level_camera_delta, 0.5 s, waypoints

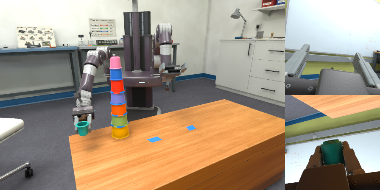R -264 362 657, 23 36 -90, 97 0 24, 42. L 148 123 811, 4 -41 -91, -100 0 -5, 94. Base. Camera 486, -1 31 95, 100 2 0

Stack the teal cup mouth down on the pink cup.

R526362539502514444494 L500500500500500500500 B500500500
